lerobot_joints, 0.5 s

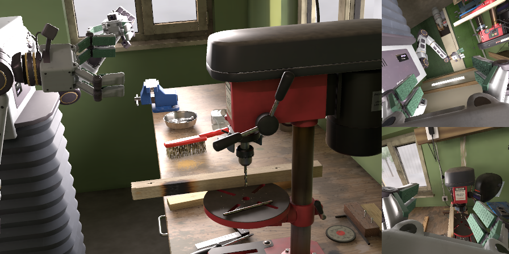R joints 2 33 60 135 -104 76 14, 437 -519 534, 99 15 -7, 11 -90 -42, 112. L joints 18 38 5 127 -49 82 -47, 379 140 475, -20 -98 -7, 98 -20 9, 112. Torso joints 470. Camera 484 -1432 752, 9 92 -37, 99 -12 -6
{"right_j1.pos": 1.6, "right_j2.pos": 33.0, "right_j3.pos": 60.1, "right_j4.pos": 134.7, "right_j5.pos": -103.9, "right_j6.pos": 76.3, "right_j7.pos": 13.9, "right_grip.pos": 100, "left_j1.pos": 17.8, "left_j2.pos": 38.4, "left_j3.pos": 4.6, "left_j4.pos": 126.6, "left_j5.pos": -49.5, "left_j6.pos": 81.8, "left_j7.pos": -46.9, "left_grip.pos": 100, "t1.pos": 470.3}

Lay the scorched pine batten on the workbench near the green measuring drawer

{"right_j1.pos": 1.6, "right_j2.pos": 33.1, "right_j3.pos": 60.1, "right_j4.pos": 134.7, "right_j5.pos": -103.8, "right_j6.pos": 76.2, "right_j7.pos": 14.0, "right_grip.pos": 100, "left_j1.pos": 17.8, "left_j2.pos": 38.4, "left_j3.pos": 4.7, "left_j4.pos": 126.6, "left_j5.pos": -49.3, "left_j6.pos": 81.9, "left_j7.pos": -46.8, "left_grip.pos": 100, "t1.pos": 417.1}
